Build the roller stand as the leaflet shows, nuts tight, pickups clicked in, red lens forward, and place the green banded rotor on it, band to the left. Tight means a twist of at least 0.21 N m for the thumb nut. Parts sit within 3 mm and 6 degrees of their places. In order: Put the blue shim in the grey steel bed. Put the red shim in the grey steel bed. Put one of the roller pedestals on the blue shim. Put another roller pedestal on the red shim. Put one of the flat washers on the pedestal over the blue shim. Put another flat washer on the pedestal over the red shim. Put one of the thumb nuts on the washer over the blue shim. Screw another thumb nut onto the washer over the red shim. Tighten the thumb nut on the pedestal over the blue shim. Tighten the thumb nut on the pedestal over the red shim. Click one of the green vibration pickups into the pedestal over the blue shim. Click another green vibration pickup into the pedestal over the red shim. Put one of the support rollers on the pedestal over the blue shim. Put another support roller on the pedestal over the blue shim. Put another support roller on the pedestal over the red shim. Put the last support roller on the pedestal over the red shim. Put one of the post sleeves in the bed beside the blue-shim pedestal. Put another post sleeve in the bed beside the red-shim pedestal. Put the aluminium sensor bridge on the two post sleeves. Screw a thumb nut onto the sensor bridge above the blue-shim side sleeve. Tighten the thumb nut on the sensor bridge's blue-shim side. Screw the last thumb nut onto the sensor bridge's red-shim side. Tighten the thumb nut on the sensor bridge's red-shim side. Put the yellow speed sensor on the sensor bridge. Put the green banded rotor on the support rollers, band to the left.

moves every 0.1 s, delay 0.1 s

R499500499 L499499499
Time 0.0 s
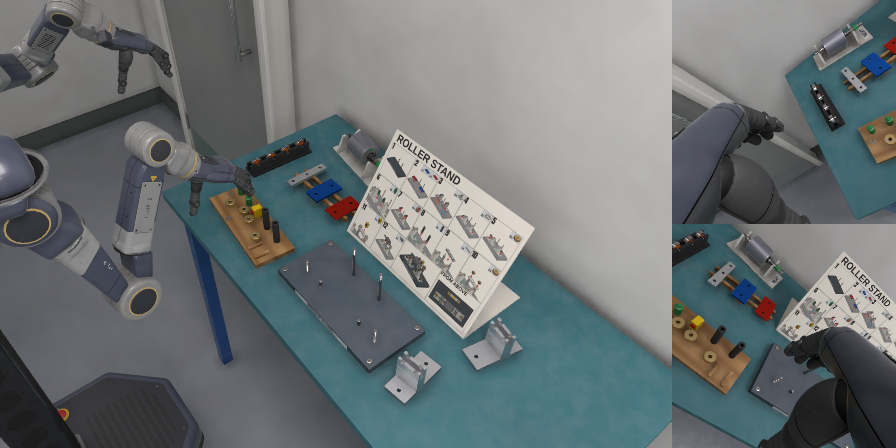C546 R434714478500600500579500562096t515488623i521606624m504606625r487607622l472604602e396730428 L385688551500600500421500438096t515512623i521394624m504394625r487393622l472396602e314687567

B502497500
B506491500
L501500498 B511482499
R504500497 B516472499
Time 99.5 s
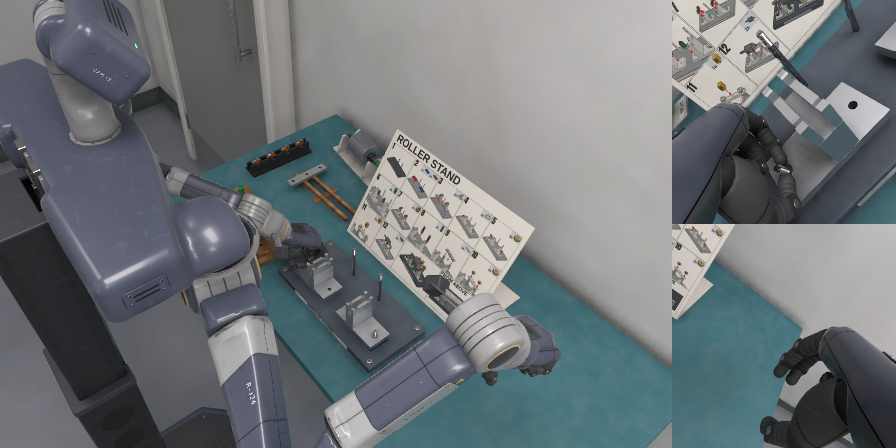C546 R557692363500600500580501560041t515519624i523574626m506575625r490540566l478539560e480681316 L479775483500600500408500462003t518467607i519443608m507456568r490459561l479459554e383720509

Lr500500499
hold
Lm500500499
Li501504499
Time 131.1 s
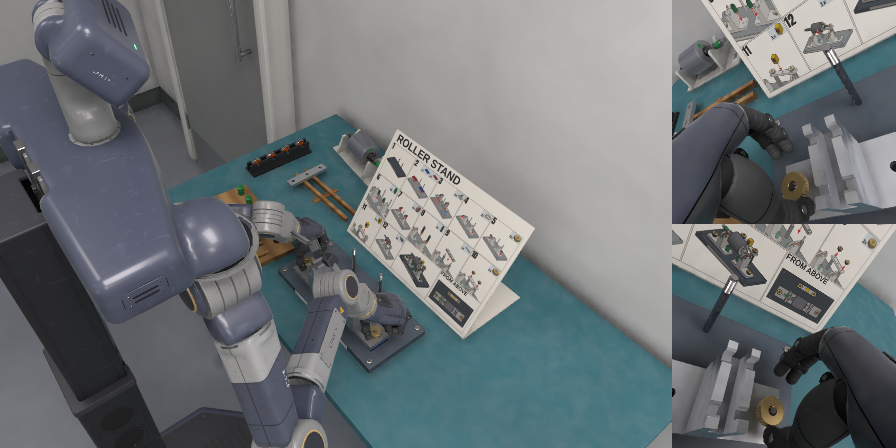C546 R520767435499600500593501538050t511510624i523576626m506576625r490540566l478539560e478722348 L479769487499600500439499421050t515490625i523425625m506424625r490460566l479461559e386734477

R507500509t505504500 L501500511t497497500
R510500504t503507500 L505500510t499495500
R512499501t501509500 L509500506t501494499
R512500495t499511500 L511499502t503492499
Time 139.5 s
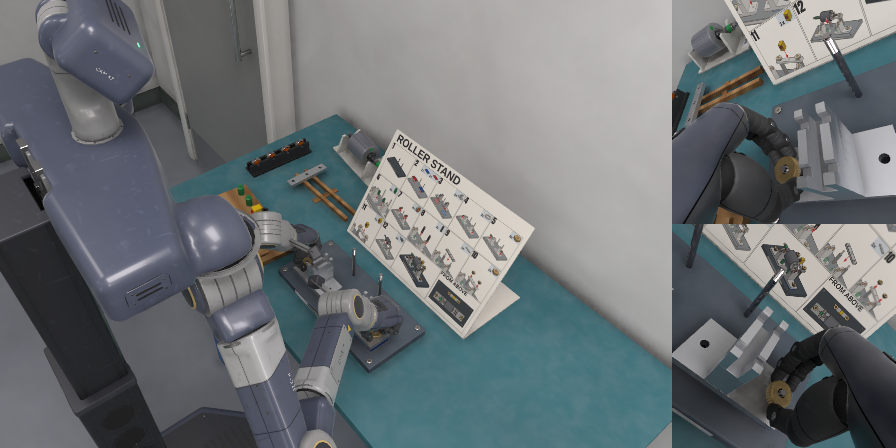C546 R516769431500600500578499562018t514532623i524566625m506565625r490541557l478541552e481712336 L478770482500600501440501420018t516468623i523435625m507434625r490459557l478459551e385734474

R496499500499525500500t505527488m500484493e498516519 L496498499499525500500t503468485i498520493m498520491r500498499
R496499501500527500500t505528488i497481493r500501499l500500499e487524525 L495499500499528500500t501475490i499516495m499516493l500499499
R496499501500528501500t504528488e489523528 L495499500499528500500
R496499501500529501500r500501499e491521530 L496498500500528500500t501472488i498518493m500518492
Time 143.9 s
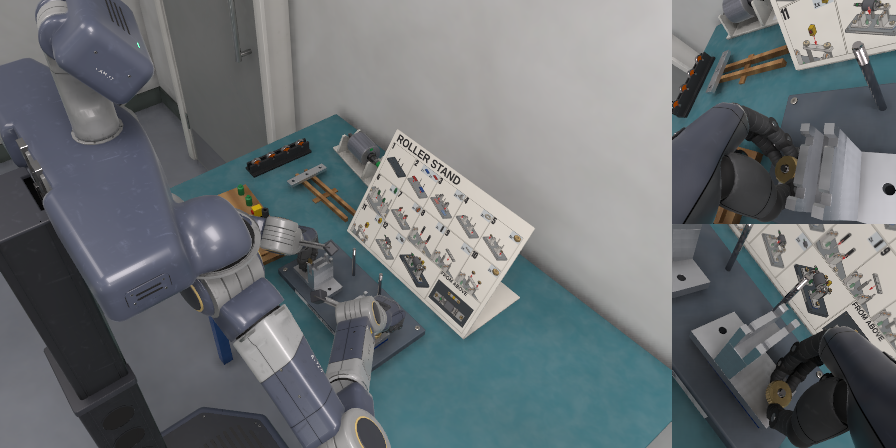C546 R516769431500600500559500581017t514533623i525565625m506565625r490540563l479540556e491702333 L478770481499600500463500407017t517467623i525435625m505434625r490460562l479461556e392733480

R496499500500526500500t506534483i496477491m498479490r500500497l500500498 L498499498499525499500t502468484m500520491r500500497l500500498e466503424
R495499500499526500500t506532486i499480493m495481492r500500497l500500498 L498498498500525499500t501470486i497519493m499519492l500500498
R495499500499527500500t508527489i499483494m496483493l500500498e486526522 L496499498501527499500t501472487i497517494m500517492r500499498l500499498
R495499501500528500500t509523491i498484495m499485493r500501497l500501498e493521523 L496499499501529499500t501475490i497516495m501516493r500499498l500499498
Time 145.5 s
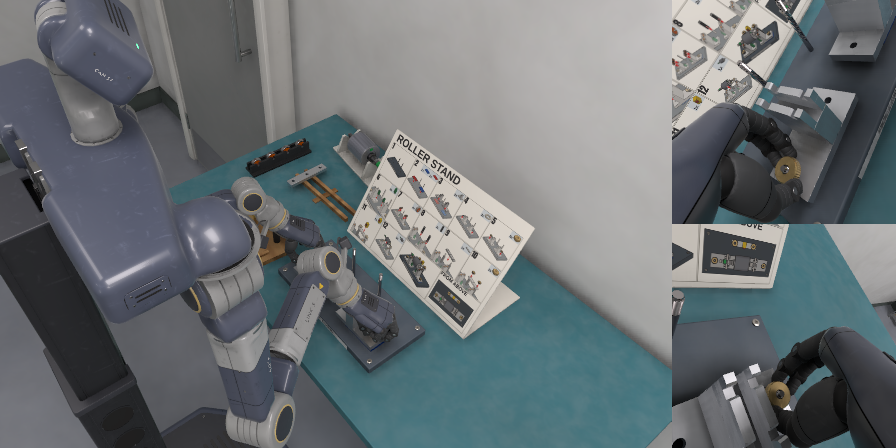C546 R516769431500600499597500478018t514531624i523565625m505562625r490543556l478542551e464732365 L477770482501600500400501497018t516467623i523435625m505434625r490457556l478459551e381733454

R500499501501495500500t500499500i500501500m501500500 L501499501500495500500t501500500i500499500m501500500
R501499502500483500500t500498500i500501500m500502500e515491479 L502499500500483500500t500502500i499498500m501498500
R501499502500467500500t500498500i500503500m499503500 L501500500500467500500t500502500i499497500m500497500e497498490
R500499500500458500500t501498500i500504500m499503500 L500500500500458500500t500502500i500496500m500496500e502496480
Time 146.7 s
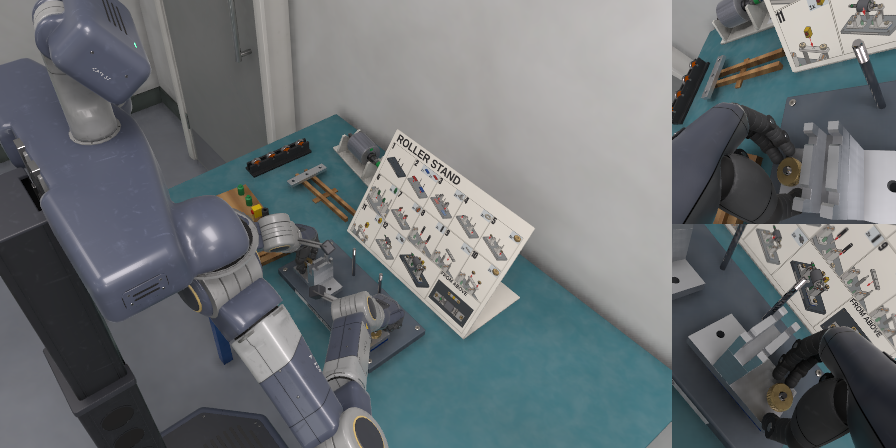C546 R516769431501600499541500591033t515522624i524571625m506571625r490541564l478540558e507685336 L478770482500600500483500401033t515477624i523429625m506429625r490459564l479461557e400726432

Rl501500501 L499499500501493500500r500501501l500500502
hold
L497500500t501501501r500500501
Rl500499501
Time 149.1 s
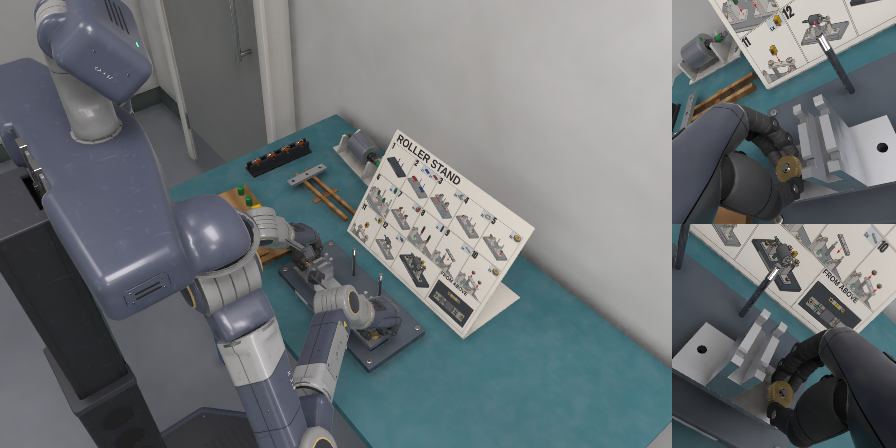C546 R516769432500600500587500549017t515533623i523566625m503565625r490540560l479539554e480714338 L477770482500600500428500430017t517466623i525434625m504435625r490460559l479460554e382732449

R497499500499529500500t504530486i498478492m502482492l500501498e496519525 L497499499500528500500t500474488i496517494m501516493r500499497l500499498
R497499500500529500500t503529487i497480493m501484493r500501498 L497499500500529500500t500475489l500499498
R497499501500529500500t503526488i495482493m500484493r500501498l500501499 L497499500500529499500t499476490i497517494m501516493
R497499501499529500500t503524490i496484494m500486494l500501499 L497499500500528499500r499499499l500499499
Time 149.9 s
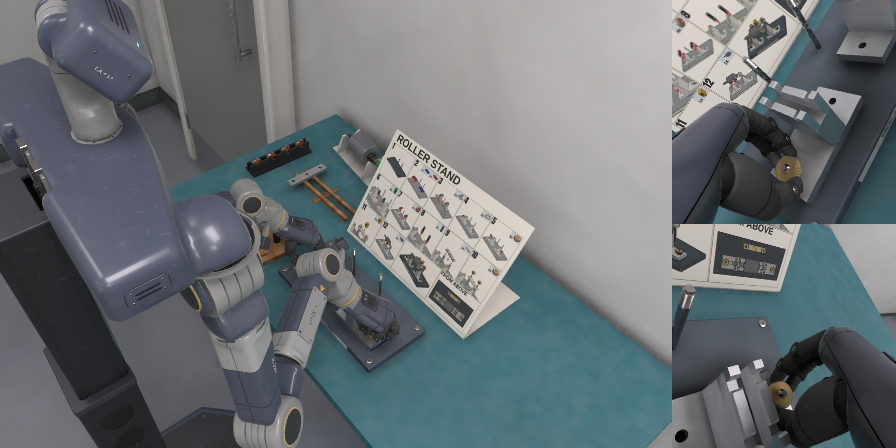C546 R516769432500600500598500479018t514532623i524565625m506566625r490542556l478542551e466731363 L477770482501600500400501495018t517467624i524434625m505434625r490457556l478458551e381733452

Rt505529487i497481493m500483492r500501499
Rt505530486 Lt499472487m500517492
R497499500t503523491i497485495m500486495r500501500 L498499499499499500500t499478492i498514496m500513495
R499499500500498500500t501508498i498495499m499495499r499500500 L500499499499497500500t499492498i499505499m500505499
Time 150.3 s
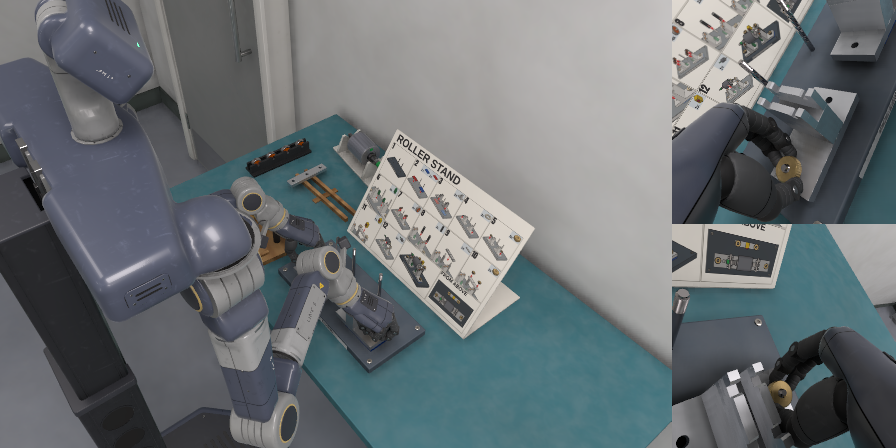C546 R516769432500600500598500479018t514532623i525564625m507566625r490543556l478542551e465731364 L477770482501600500400501495018t516467624i524434625m506434625r490457556l478458551e381733453

R501499500500492500500t500499500i499501500m499501500 L502499499500492500500t500501500i500499500m500499500
R502499500500477500500t500498500i500502500m500502500 L502499499500477501500t500501500i500497500m500498500
R501499500500462500500t500498500i500503500m500504500 L501500500500463501500t501502500i500496500m500496500e499497484
R501499498500456500500t500497500i500505500m500504500 L501500499500456500500t501502500i500496500m500496500
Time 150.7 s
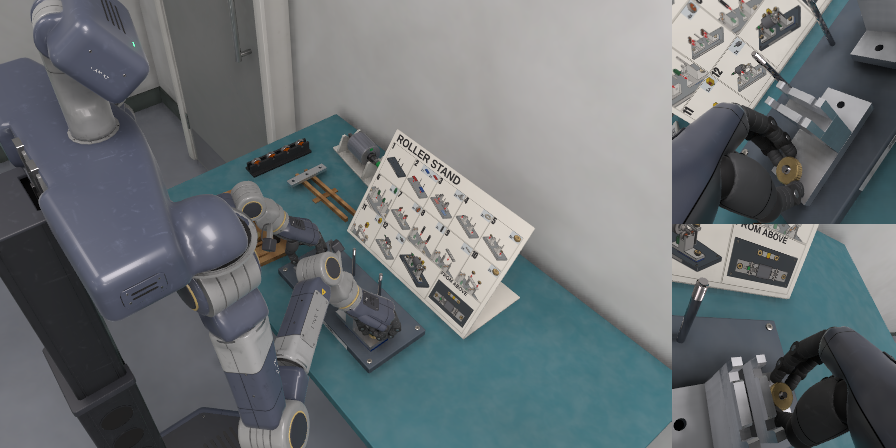C546 R516769432500600499599500511024t515528624i525567625m506569625r489542556l478542551e475724352 L478770482500600500407500464025t516471624i524431625m506432625r490457556l478458551e380732450

R500500497501456500500t500495500m500503500r501498504l501499504 L501499499500455500500t501506500r500502504l501502502e509501496
R500500498501460500500t500495500i499502500m500501500r501499504l500499503 L500499500500460500500t499506500i499500500m500499500r500501504l501503503
R499499500501466501500t500496501r500499507l501498506 L498500502501465500500r500502507l500501504e517503504
R498498501500469501500t500499501l500499503 L497501502501469500500i500501500r500500504l500501503
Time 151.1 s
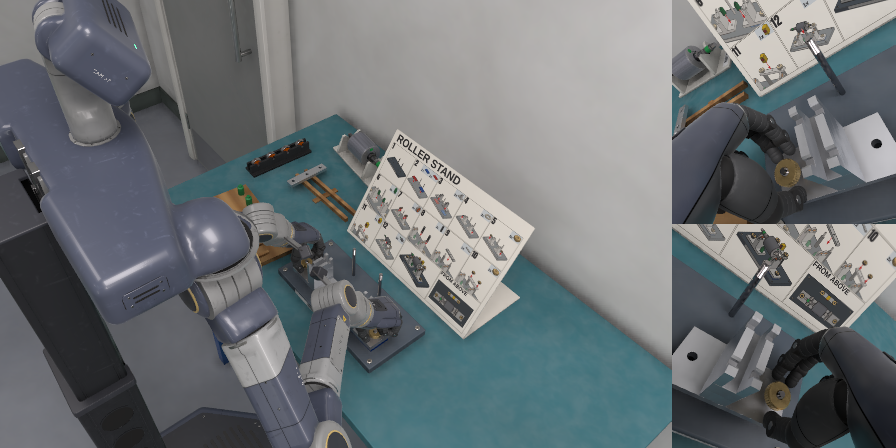C546 R517769431500600499576500565033t515523624i524570625m506571625r490541561l478540555e490707337 L478770482500600500443500418033t516477624i523429625m506429626r490459560l478461554e385733450

R498499501500466500500r500499504l500500503 L498500500500466500500r500500503
R498500500501460500500m501500500r500500502l500500502 L500499498500460500500r500500502l501500502
R501499499501466500500r500500502l501499502e544441511 L501498499500466500500r500500502l501500502
R503497500501483500500l501500501 L501498500500484500500r500500502
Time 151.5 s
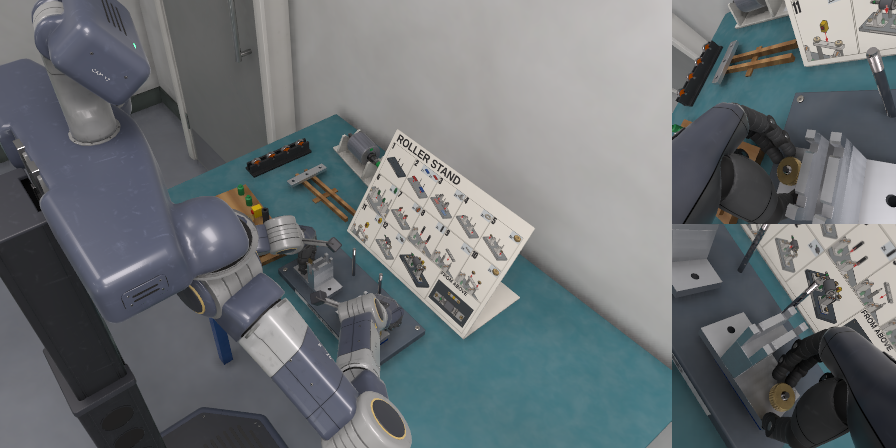C546 R517769431500600499531500595033t515523625i524570625m507571625r490540565l479539559e509683337 L479770482500600499495499400033t515477624i524429625m506429625r490459564l479461557e400726432

Rr500500501l500500501 L498500501500496500500l500500502
Rl500500501 Lr500501501
R497499500
Rt500506500i500495500m500495500 Lt500495500i500505500m500505500
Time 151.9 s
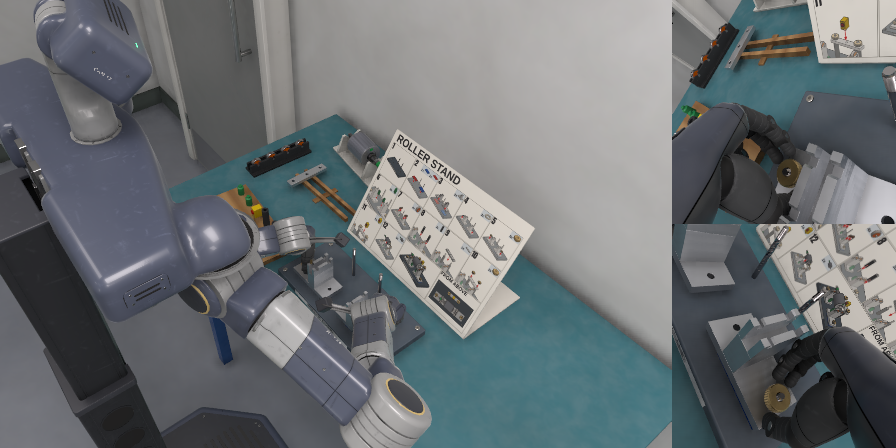C546 R516769432500600500530500595033t515523625i524570625m507571625r490540566l478539560e510681338 L478770482500600499496499400033t515477624i524429625m506429625r490460566l478461559e401725431

R498500500500501500500 L499500499501501500500
Rt500505500i500495500m500495500 L498501500i500505500m500505500
Rt500504500i500495500m500495500 Lt500496500i500501500m500505500
R498499499t501509498i499496499m499496499 L498500499t500496500
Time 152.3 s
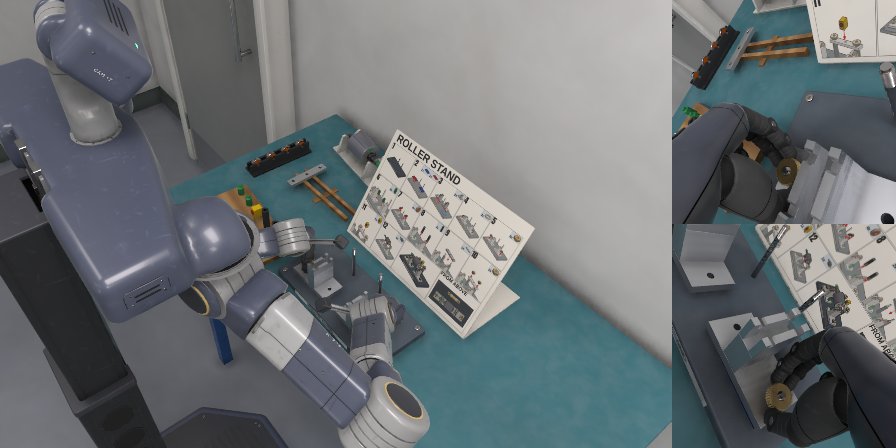C546 R516769432500600500531500595023t515528625i524565626m507566626r490540566l479539560e510682337 L478770482500600500495500400023t515473624i524434626m506435626r490460566l478461559e401725432

R497499497t503526490i498489496m499489495r500500497l500500498 L498499496t500493498i499505499m500504498
R496500496500506500500t505539481i497482493m499482491l501500497 L498499495500506500500t502477492i498514496m500511495r500500498l501500498
R496500497500518500500t504534484r500500497 L497500496500518500500t504464483i497522492m499520490r500500497e479511518
R496499498500526500500t504533484i497481492r500500497l501501497 L496500496500526500500t505462480i496525490m499523488r500500497l501499497e471516530
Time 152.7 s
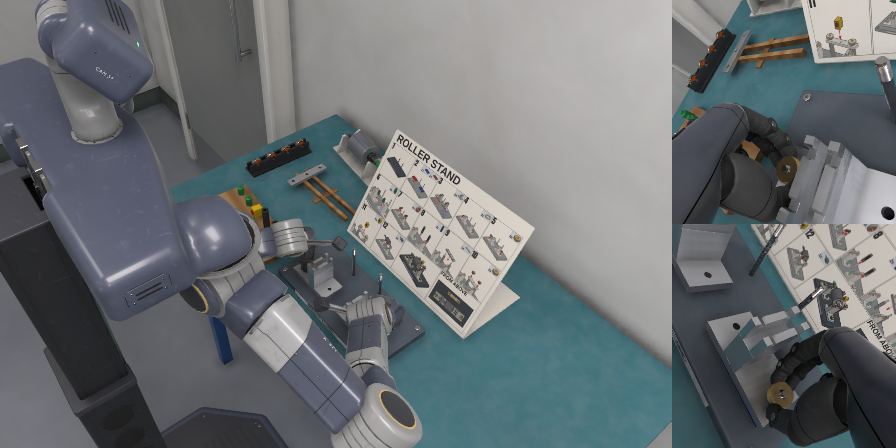C546 R516769431500600500542500591018t514533623i524565625m506567625r490540563l479539557e502689334 L478770482500600501484501401018t516467623i525433626m506435625r490460564l479461558e396727435

R496499499500528500500t505532485m499480491 L496500497500529500500t504463481i495526490m499523488r500500497e470516538
R496499499499529500500t506529487i497482493m499480491r500500497l500500498 L497500498499529500500t501465482m499523489r500500497l501500498e473513541
R497499499499529500500t507527488i497483494m500481491r500500497l500500498 L498499497499529500500t498466483m498521490r500500497l500500498e477506526
R497499499499529500500t507525489i497484494m500482492l500500498e475532519 L498499496499529500500t496468485i500525491m499518492r500500497l500500498e481499505
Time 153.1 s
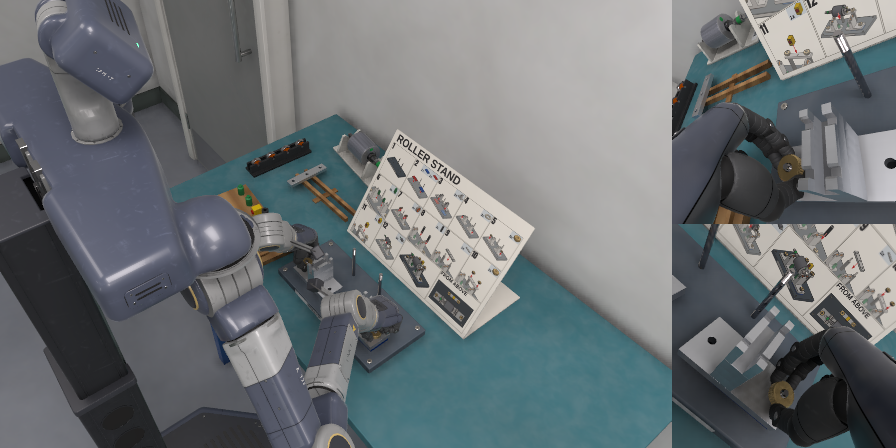C546 R516769432500600500575500566018t512533623i524564625m506567625r490540560l479540554e484710335 L477770482500600501445501417018t522467623i520432626m507437625r490460561l479460555e384733449

R496499499500529500500t507524490i497485495r500501497l500501498e486525522 L498499496499529500500t494471487i501522493m498515493r500499497l500500498e486496493
R496499500500529500500m499483493l500501498e488524525 L497499497500529500500t493474489m501513494l500499498
R496499500499529500500e493522527 L497499496500530500500t491478491i497517494m500512494r500499498l500499498
R496499500499528500500e491521530 L497499497500530500500t490482493i498516495m500511495r500499498
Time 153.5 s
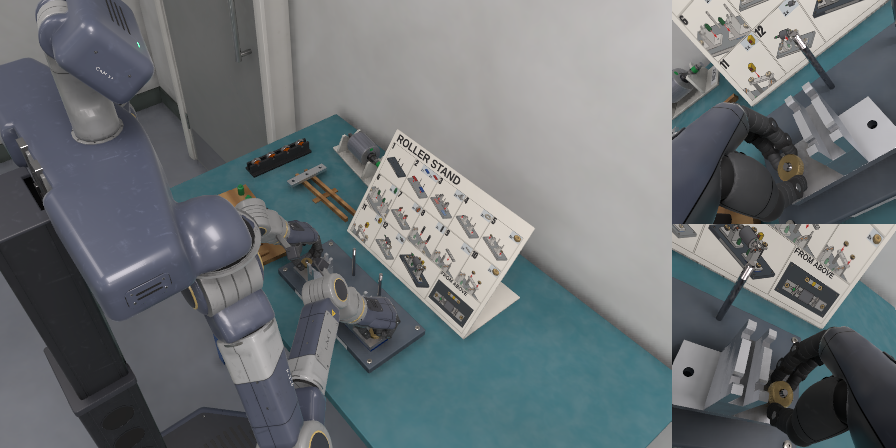C546 R516769432500600500596500529018t515533623i524565625m505567625r490541557l478541552e479720345 L477770482500600501415501447017t521467623i524432626m506436625r490459558l478459552e380731447

R496499501500528500500t504525490i497482494r500502499l500501499 L497499497499529500500t490485494i498515496m500511496l500499499
R496499501500529500500 L497499497499529500500t491484494i498518495r500499499
R496499501500529500500 L497499497500530500500t492482493i497519494m501512495r500498499
R496499501500522501500 L497499497500524500500t493480492i497520493m501513494
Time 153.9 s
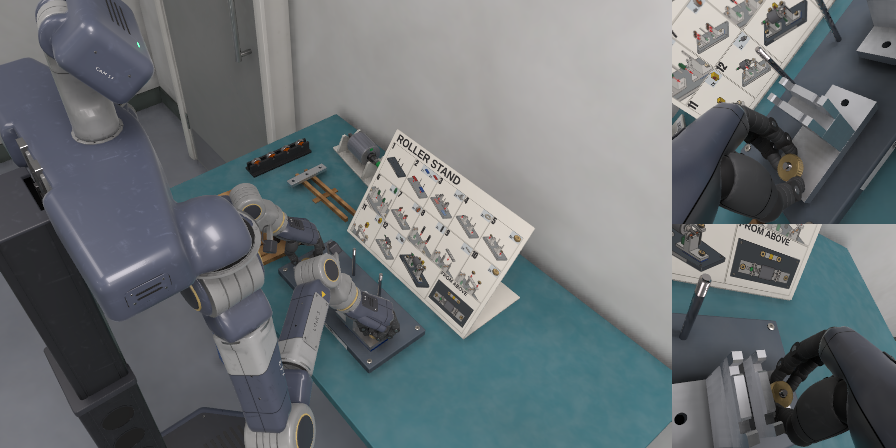C546 R516769432501600500599500487018t515533623i524565625m505566625r490543556l478542551e469729359 L477770483500600502401501485017t514466623i525432626m505438625r490458556l478458551e380732451

R495499500500511501500 L497500495499513500500i497521493
Lt501481493i496522493m500511495
L496499493t506485495i496522492
Rt504524490i497483494m501484493 Lt507487497i497518495m500508497
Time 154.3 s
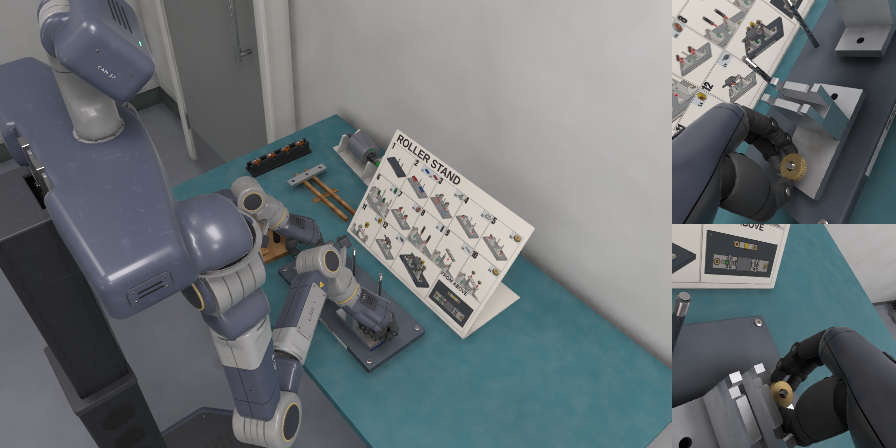C546 R516769432500600500597500477018t514533623i524565625m504566625r490543556l478542551e466731363 L477770484501600502400501495011t508463622i524433626m506441624r490457556l478458551e381733453

R496499500500498500500t502513496i499491498m501492497 L497499493499500500500t504493498i499509498m500504498
R499499499500495500500t499500500i500499500m499500500 L499499493499497500500t499500500i501500500m500500499
R501498499500486500500t500499500i500501500m499501500 L500500493499486501500t499501500i500499500m500499500e501499494
R501499499500472500500t500498500i500503500m500502500 L500501494499469501500t500502500i500498500m500498500e503495475
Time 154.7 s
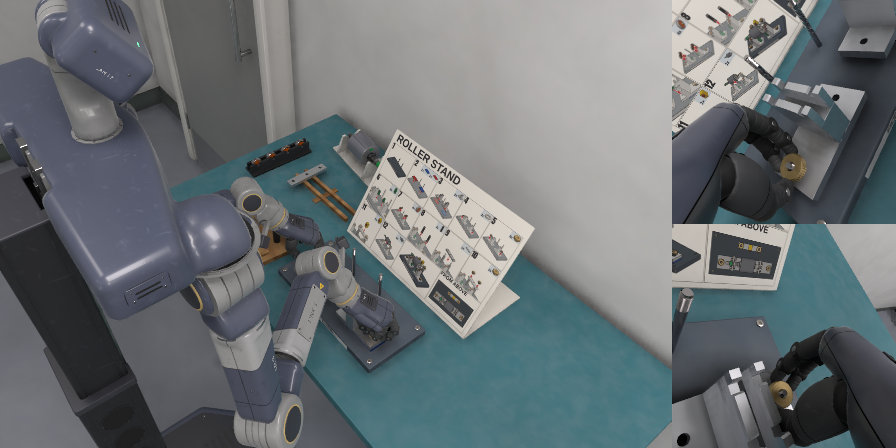C546 R516769433500600500600500493022t514530624i524567626m504568626r490543556l478542551e469729360 L477770483500600501402500479015t506464622i525431626m506438625r490457556l478458551e381732451

R500500499500461500500t500497500i500504500m500503500 L500501494499456500500t501504500i499497500m500498500e510489455
R500500498500457500500t500494500i500504500m501505500r500499502l500499501 L501500495499450500500t504508500i499495499m500494499r500501502l500501501e519484448
R500500498500455501500t500493500m501503500r500497503l501497503 L501500497500448500500t506510501i499496499m501494499r500504503l501503503
R499500499500453501500m502500500r500498506l500499504 L500500500501446500500t506508502i499498499m501495500r500501505l501502505
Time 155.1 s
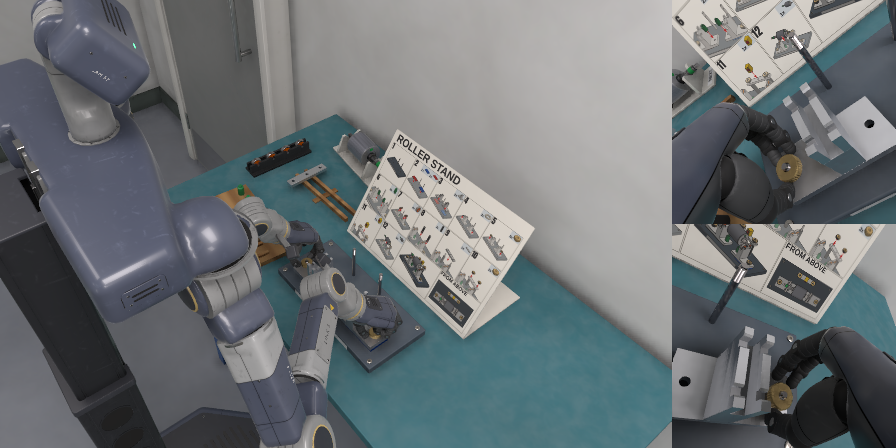C546 R516769432500600499584501555033t514524624i524571626m505572626r490541558l478540553e485714341 L477770481499600500442499419030t511473623i524426625m506429625r490460558l479461553e388726431

R498499500501452500500t501498501r500499504l500499503 L500499501501450499500t504505502i499502500m500497500r500501504l500501503
R498499500501452500500l501500505 L501498502501469499500r499499505l500500502
R499498501501457500500r500500502 Lt502501500m500501500l500499503
R501497502501475500500l501500504 Lt501501500i500501500r500500503
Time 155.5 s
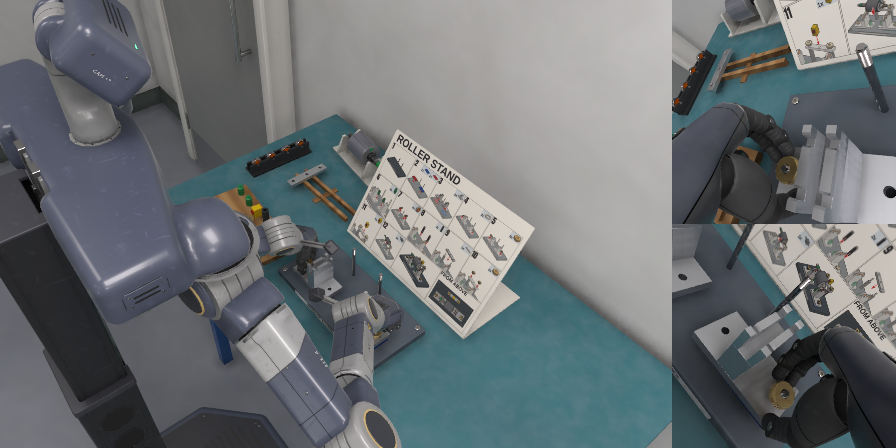C546 R516769431500600499538500593033t515523625i524571626m506571625r490540562l479539558e508685337 L478770482500600500476500403033t514477624i523429625m506428625r490459563l478461556e400719421

R500497501501492500500r500500502l500500502 Ll500500502
R498499500r500500502 Lr500500501l500500501
Rr500500502 Lr500501501
Ll501500501
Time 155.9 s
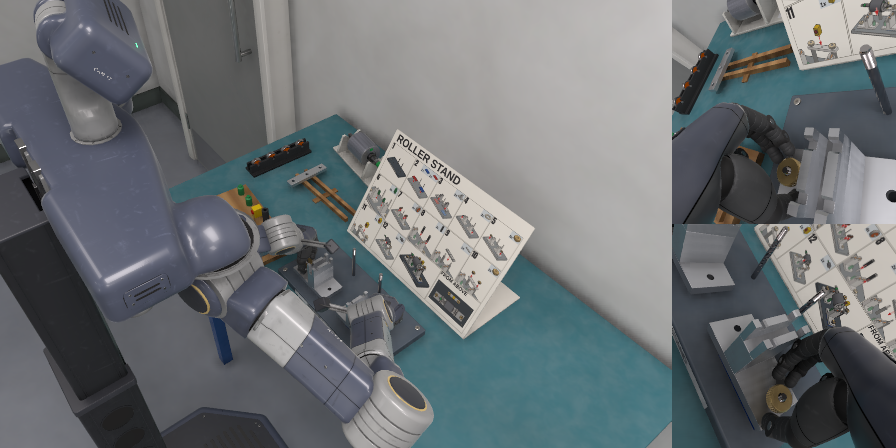C546 R516769432500600500531499595033t515523625i524571626m506571625r490540565l479539560e511680338 L478770482500600500476501403033t515477624i523429625m507429625r490460565l478460559e400719421

hold
R499499502
Rr500500501
L498499500
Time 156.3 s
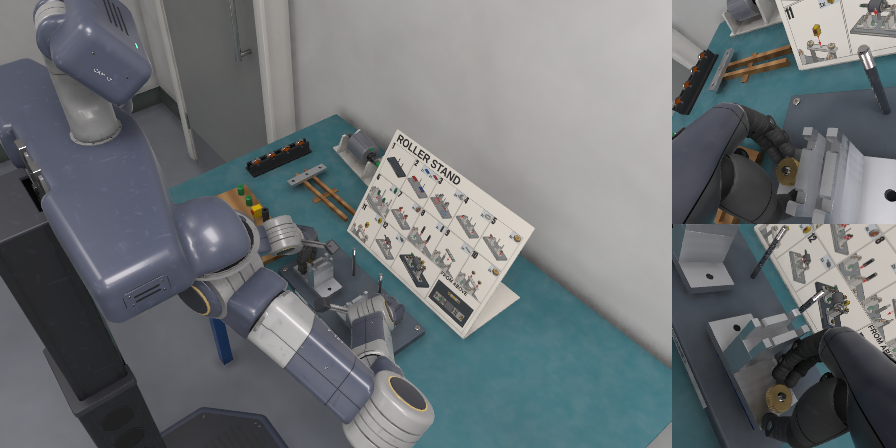C546 R516769432500600500531500595033t515523625i524571626m506571625r490540566l479539560e511680339 L478770482500600500476500403033t515477624i523429625m507429625r490460566l479460559e400719421

hold
hold
Rt500503500i500498500m500499500 Li500501500
R500500500500499500500t500507500i500494500m500495500 L500500501500499500500t500496500i500505500m500504500
R501500499m500495500
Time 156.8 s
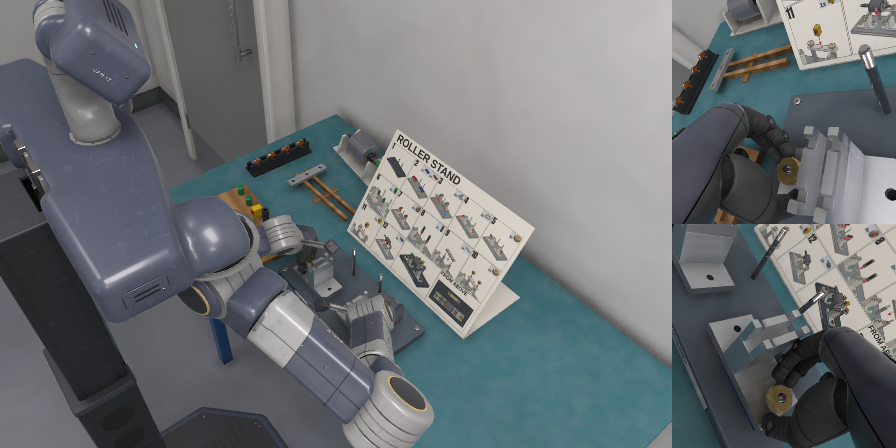C546 R516769432500600501531499595031t515524625i524570626m506570625r490540566l479539560e512679339 L478770482500600500476500403033t515477624i523430625m507429625r490460566l479460559e400719421

Rt500506500i500494500m500495500 Li500505500m500504500
R500500499499500500500t500503499i499499500m500499500 Lt500497500i500505500m500504500
R499500497t500513496i499495498m500495498r500500499l500500499 L498499497t500497500i500502500m500504500
R498500496500502500500t501524491i498489496m500490495r500500497l500500497 L498500495499501500500t500497500i500500499m500504500
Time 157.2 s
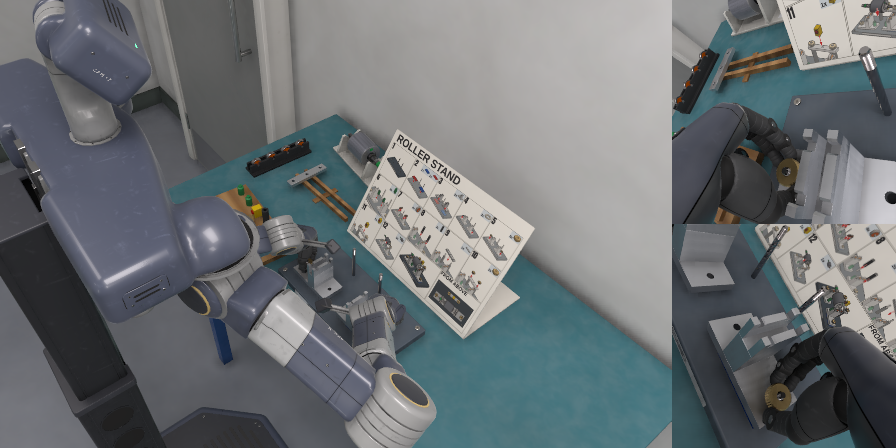C546 R517769431500600500530500595021t516529625i524565626m506566626r490540566l479539559e512678339 L478770482500600501477501403023t515472624i524434626m507434625r490460566l479460559e400719421

R497500496500511500500t502530487i498483494m499485493 L498500496499509500500t500496500i500500499m500499500
R497500497500522500500t503534484i497480492m499481491r500500497l501500497 L497500497500517500500t502486496i499511497m499508497r500500499l500500499
R497499498500528500500t504536482i496478491m499479490r500500497l501501498 L497499497500521500500t503471488i497520494m499516493r500500497l500500497
R497499499499529499500t506536482i496477491m499478490l501501498 L497500498500521500500t505461479i496526490m499523489e480512517
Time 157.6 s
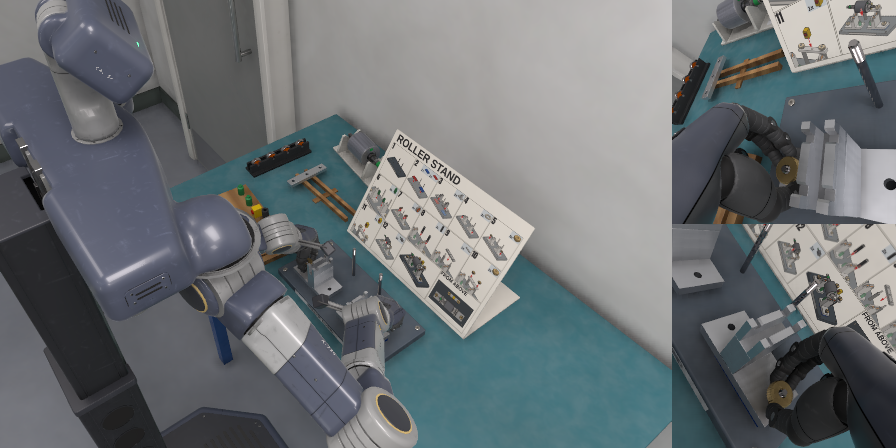C546 R516769431499600501555500584018t514533623i525565625m506567625r491540562l479540556e498695333 L478770482500600500457500409019t517467623i524433626m506434625r490460565l479460558e394722424

R497499499499529499500t507534483i496478492r499500497l500500498 L498500498500521500500t503463480i496527490r500500497l501500498e479515524
R497499500499529500500t506532485i496480492m500480491l500500498 L498499498499522500500r500500497l501499498
R497499500499529500500t506528488i495483494m501483492r500501497l500500498 L498499498499522500500t499464481m499520490l501499498
R497499500500528500500t506525490i496484495m501486494l500501498 L499499497499522499500t496468484i494524491m500517492r500500497l500500498
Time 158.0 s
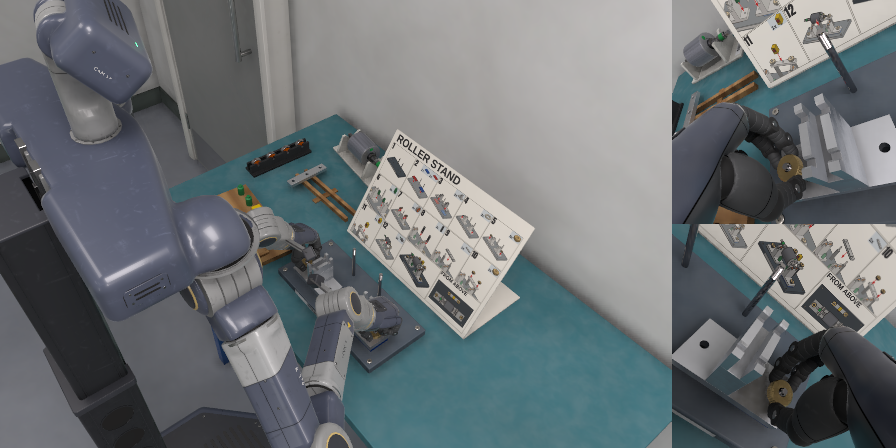C546 R516769431500600500582500558017t514533623i526565625m506566625r490540559l479540553e482713338 L477770482499600500435500424016t522466623i527434626m506437624r490460561l479460555e386727433

R497499500500528500500t505522492i496486496m500487495r500501498e480528526 L499499497499522500500t494474488i494521493m501513494l500500498
R497499501499529500500t505520493i496487496m500489496l500501499e492522529 L498499497500522500500t492478491i496519494m502510496r500499497l500500498
R497499501499529500500t504518494r499501499l500501499 L499499497500522500500t489481492i498518494m501509496l500499498
R497499501500528500500t504517494 L499499497499523500500t487483493i498518495m501508497
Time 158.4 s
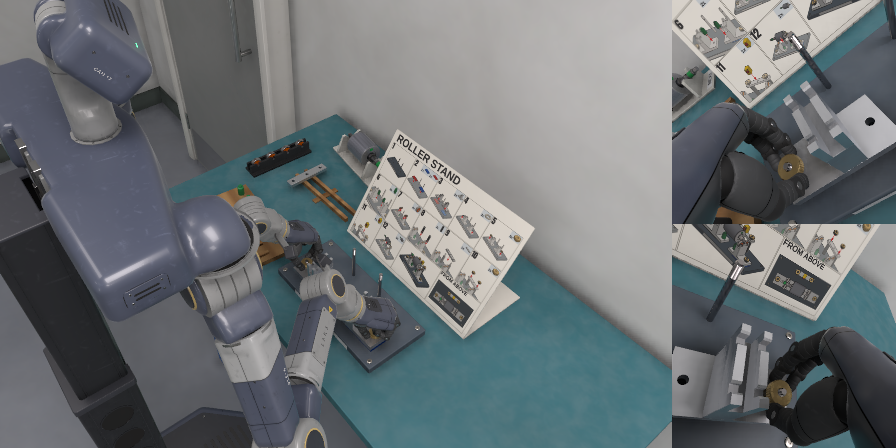C546 R516769432500600499599500514018t515532624i525565626m506566625r490541557l478542551e476723350 L477770483500600501413500450016t524466623i524432626m505438624r490459558l479459552e382730441

R497499502500528500500i497486495m500489495r500501499 L498499497499523500500t486484494m501507497r500499499l500499499
R497499502500527500500t504520493i497485495m500488495r500501499 L498499497500521500500t485483493i497519494l500499499
R497499501500517500500t505523491i497484494m500487494 L498499496499514500500t486481492m502508497r499499499
R497499500500506500500t507526490i496483494m500485494 L499499495499507500500t496483493m501505497r499499499
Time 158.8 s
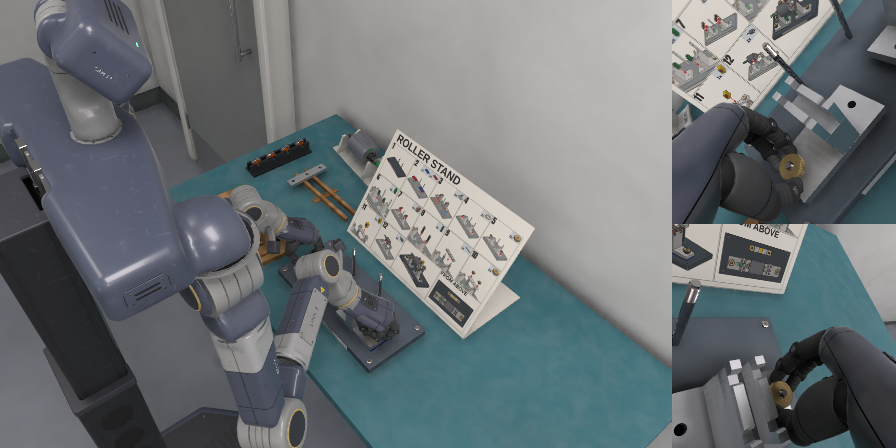C546 R516769432500600499598500479018t513532624i525564625m505566625r490542556l478542551e466731363 L477770484500600501403500474011t507463621i524432626m506440624r490459557l478458551e381731446

Rm500484493 Lt505490497i497521493m501504498
Rt508527489i496483494 L498499492t511488497i498518495m500507497r500498499
Rt506521493i497487496m500488495 Lt511489497
R499499499500497500500t502507498i499495499m500496499 Lt511490498i498517496m500505498
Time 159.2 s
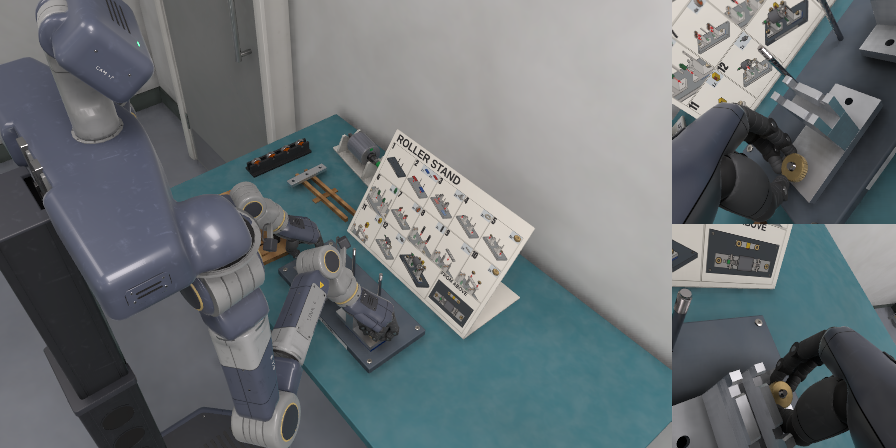C546 R516769432500600499598500479018t514532624i524565625m505566625r490543556l478542551e466731363 L477770484500600501403501476007t506459620i525433626m506442623r490457556l478458551e381731447

R501498499500492500500t499499500i500501500m500501500 Lt510495499i497515496m500502499
R502498499501477500500t500498500i500502500m500502500 L498500491499501500500t509499501i498513497m500500499
R501499499501461500500t500498500i500503500m500504500 Lt509502501i498511497m500499500
R500500497501453500500t500498500i500505500m500504500 Lt508504502i498510498m500499501
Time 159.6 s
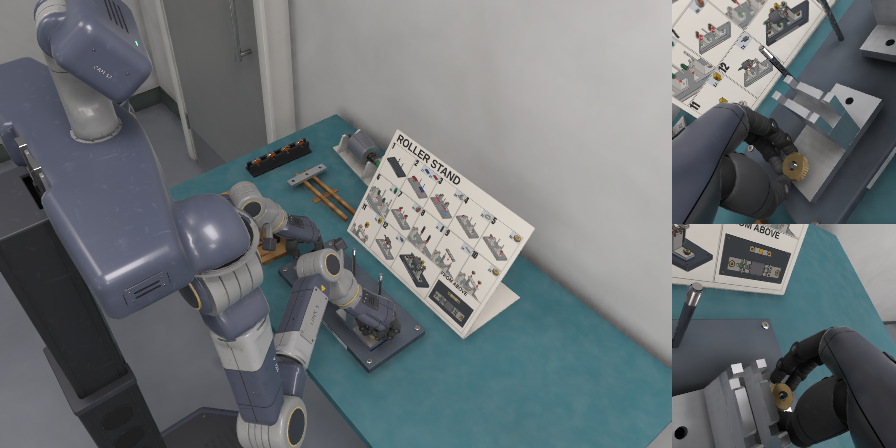C546 R516769433500600499600500503024t513528624i524566625m505567625r490543556l478542551e476724351 L477770484501600501403501476009t507460621i525432627m506441624r490457556l478458551e381731447

R499499497501452501500t500495500m501503500r500500503l501498502 L498500492t508505502m500498501r500501501l501501501
R499499497500452501500t500495499m501501500r500499504l500499503 Lt507504502i499509498m500498501r500501503l501501502
R498499499501452501500t501497500r500498507l501498506 Lt503502501i499509498m501498500r500502504l501501503
R498500499501453501500r500499504l500499505 Li499508498l500501503
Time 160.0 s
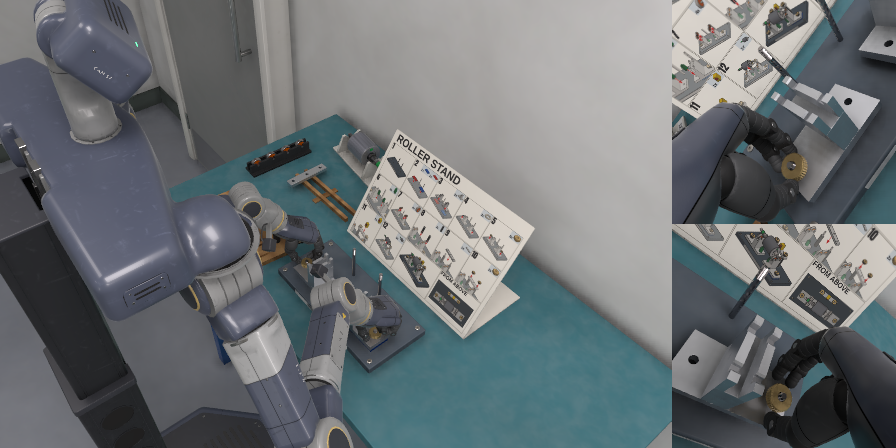C546 R516769432500600498573501568033t514523624i524570625m506571625r490542559l478541554e495701335 L477770484501600501403501476017t513467624i525431627m505439625r490458558l479459552e381731446

R499498499501456500500r500500503l500500502e557426507 Lr500501502
R501497499502472500500r500500502l500500502 Lt500497499i499509498m500502499
R501497500502489500500i499500500r500500502e514479507 Lt499492497i499510498m500504498r500499500l500500499
Rr500500502 Lt498486495i499511497m500506498r500499498
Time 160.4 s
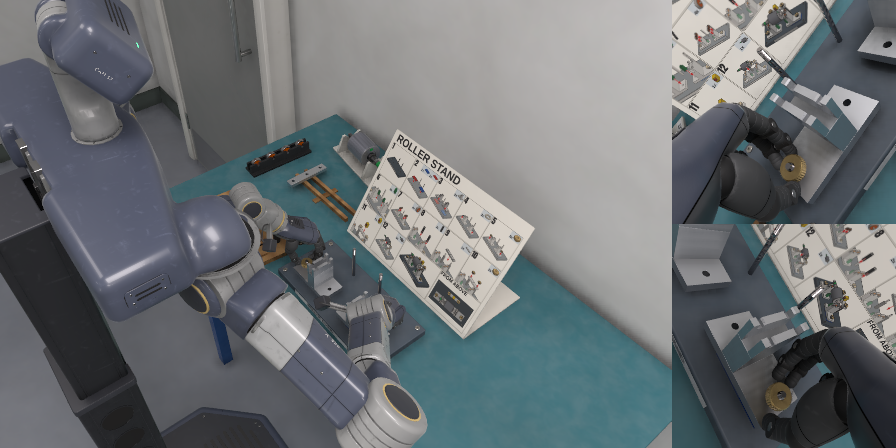C546 R517769432500600500531500595033t514522624i524570625m506571625r490541564l478540558e510680338 L477770483500600501403501476019t512468624i524432627m506437625r490459560l478460555e381731446

Rl500500501 Lt499482494i499514497m500508497r500499497l501499498
Rt501504500i500497500m500497500r500499501 Lt501480493i498517496m500511496l501499498
Rt501505500i500496500m500495500 Li498517495r500499498
R499499499500501500500t500505500i500496500m500495500 Lt502486495i497515496m500509497l500499498
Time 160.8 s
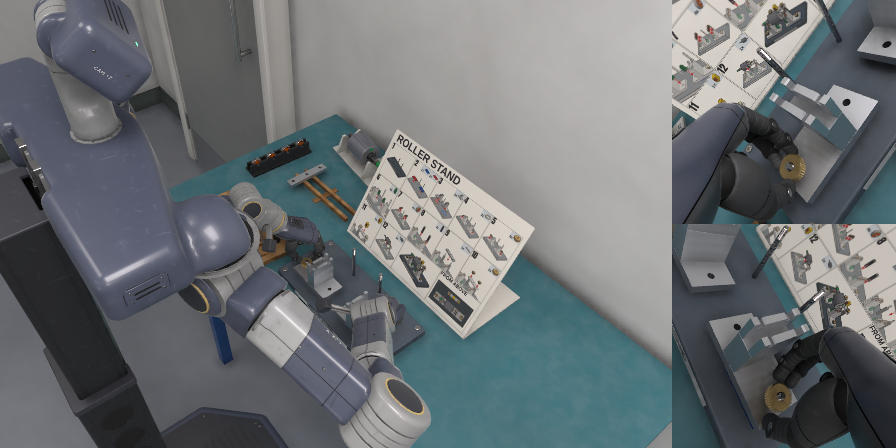C546 R517769432500600500530500595028t515525624i523568625m506568625r490540566l478539559e510680338 L477770483501600501403501476014t509464622i525432627m506438625r490458557l479459552e381731446

Rt500505500i500496500m500495500 Lt502491497i498513497m500507498r500499498
Rt500499500i500496500m500496500 Lt502494498i498510497m500505498
R498499497500500499500t500507498i500498499m500497498 Lt503496499i499509498m500504498
R497500495500501499500t502524492i499490497m500490495r500501498l501500498 Lt503498499i499508498m500503498
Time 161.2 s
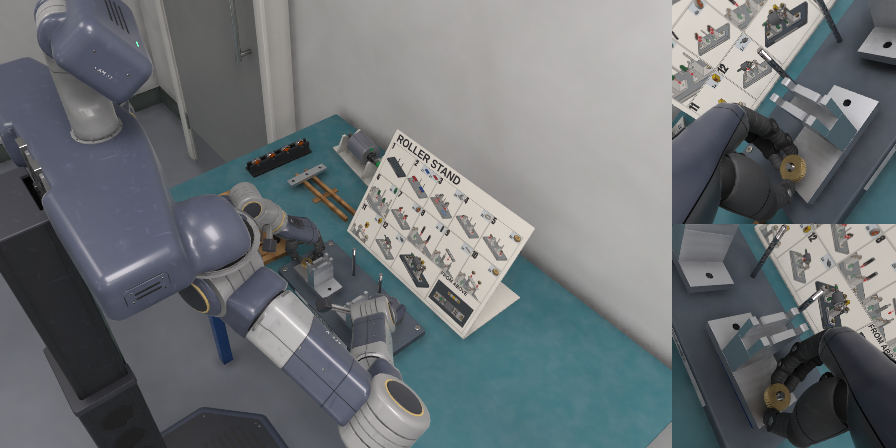C546 R517769432500600500531500595023t515526625i524565625m506565626r490540566l478539559e509681337 L477770483501600501403501476016t509465623i525432627m506438625r490457556l478458551e381731446

R496500495500510500500t504539482i498482493m499482491r500500497 Lt503495499m500504498
R495500497500521500500t505540480i497478491m499478489r500500497l501500497 Lt502492498i498510498m500505498
R496499498500528500500i496476490m499477488r500500497 Lt502486495i498513497m500508497r499500500
R496499499499529500500m500476489r500500497l501500498e458550503 Lt502483494i498514496m500509496
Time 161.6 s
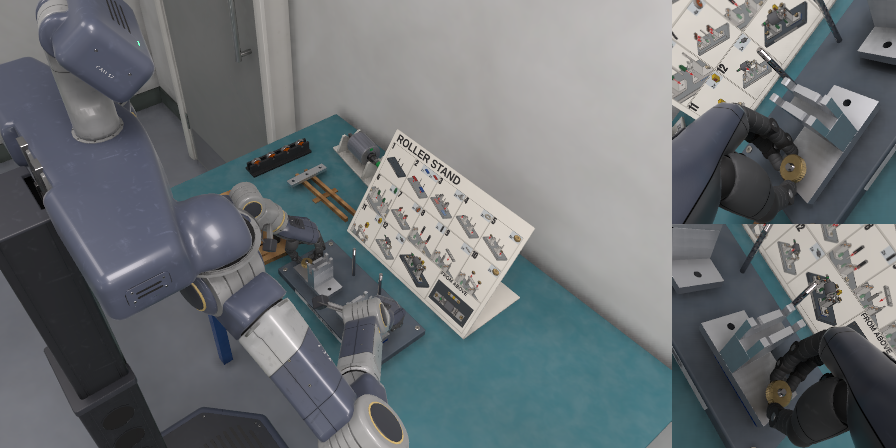C546 R516769431500600501554499584016t512534623i526565625m503565625r490540562l479540556e495697332 L477770483501600501403501476016t509465622i525432627m506437625r490457556l478458551e381731446

R497499499499529500500t508535482i495477491m502478489r500500497l500500498e464543511 Lt503485495
R497499500500529500500t509531485i494480493m506485493r500500497l500500498 Lt503488496m500509497
R497499501500529500500t509527489i494482494m505488495l500500498e476533520 Li497512497
R496499501500528500500t508522491i494484494m503489495r500501497l500501498e488525524 Lm500508497
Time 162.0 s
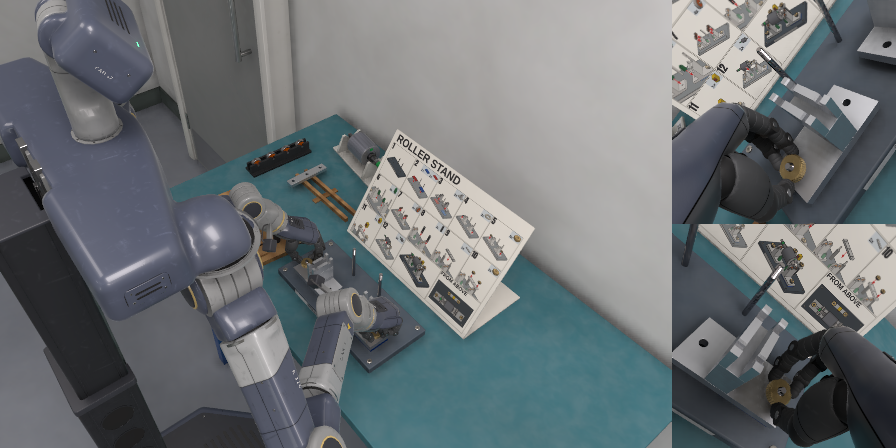C546 R516769430500600500584500554015t513534623i526567626m505561624r490540559l479540554e481713338 L477770483501600501403501476015t508464622i526432627m506438625r490457556l478458551e381731446

R495499503500528500500t506517494i496485495m501492497l500501498e487526527 Lt503489497
R494499503500529500500t507513496i497487496m501494498 Lt503490497i498512497
R494499503500529501500t508512497i497489497m501495498r500501499l500501499 Li498511497m500507497
R495499503500528501500t509512497i497487497 Lt502490497
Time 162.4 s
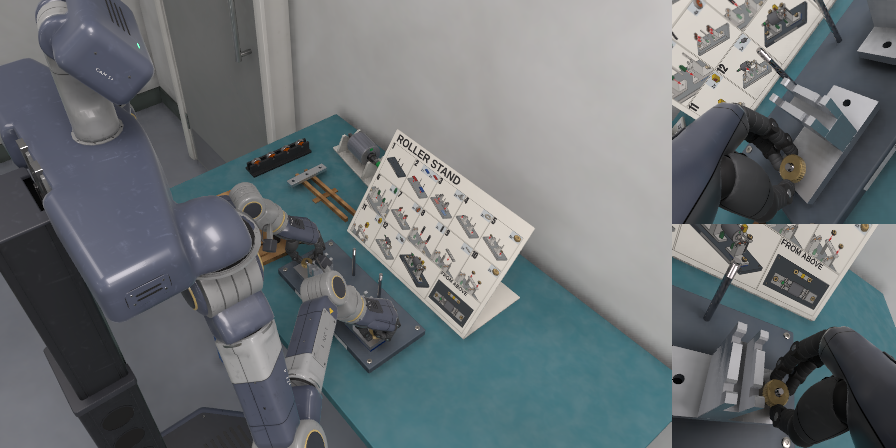C546 R516769431501600500598499519017t511533623i525566625m506562625r490541557l478541552e474724349 L477770483501600501403501476015t508465622i525432627m506438625r490457556l478458551e381732446

R495499504500528500500t510515495i497485496m500493497r499501499 Lt502491497
R495499504500527500500t511517494i497485495m500492496r499502499
R495499503500518500500t513516495i497487496m499492497 Lt502490497
Rt515516495i497487495 Lt502489497m500508497
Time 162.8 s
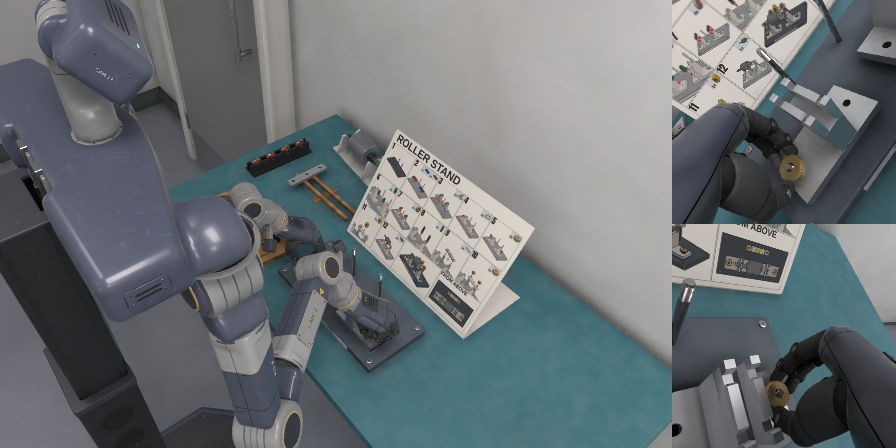C546 R516769431500600499598500479017t509533623i524565626m506563625r490543556l478541551e464732363 L477770483501600501403501476015t508465622i525432627m506438625r490457556l478458551e381732446

Rt515517495i497485495m500491497 Lt502488496i499512497
Rt516518494m500491496
Rt513515495i497488496m500492497 Lt502489497
R498499502501498500500t505506499i499495499m500497499 Lt502490497i498510498m500507497
